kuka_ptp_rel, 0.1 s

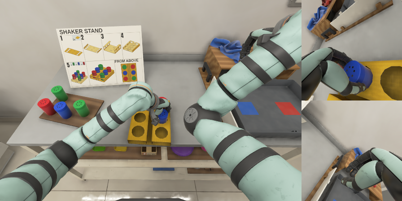R joints 78 -10 48 119 40 -165 34, 513 -292 1133, 14 -1 -99, 99 -5 14, 12, tips 13 27 104, 17 52 106, 3 52 105. L joints 49 15 -39 99 63 -95 41, 477 -48 883, 0 0 -100, -65 76 0, 39, tips 13 -13 104, 18 -66 106, 3 -64 105. Torso joints 245. Base. Head 0 42. Camera 141 0 1368, 65 0 -76, 0 -100 0

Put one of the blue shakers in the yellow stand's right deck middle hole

R: GRIP(12.7)
L: GRIP(25.2)
L: SET_thumb({thumb_x -1.0, thumb_y 14.5, thumb_z 3.5})
L: SET_index({index_x 0.5, index_y -9.0, index_z 2.0})
L: SET_middle({middle_x -0.4, middle_y -5.0, middle_z 1.5})
